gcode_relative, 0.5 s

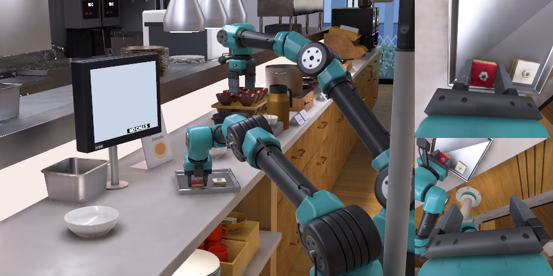R 698 -464 353, 0 0 -100, 0 -100 0, 94. L 772 -281 38, 28 -30 -91, -74 -68 0, 44. Camera -441 1324 666, 57 -79 -23, -81 -58 -2

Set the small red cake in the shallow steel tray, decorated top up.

T2 G91 G1 X0.0 Y0.1 Z-4.4 A0.0 B0.0 C0.0 S40.2
